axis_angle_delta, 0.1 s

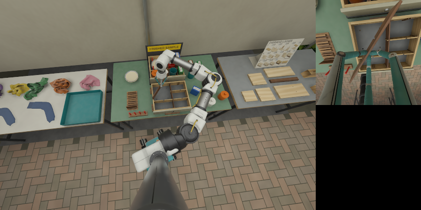R 512 -291 222, 0 0 -100, -83 -56 0, 2, tips 0 -10 198, 5 4 198, -4 4 198. Base. Camera 46 -34 1081, 32 -16 -93, -44 -90 0

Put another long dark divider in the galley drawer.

position: -3.7 -6.2 0.1; rotation: 0.03 0.05 1.00 9.0; gripper: 0.4; thumb: 0.0 1.2 -0.4; index: -1.3 -0.9 -0.6; middle: 1.4 -1.1 -0.7
base: 0.0 0.0 0.0
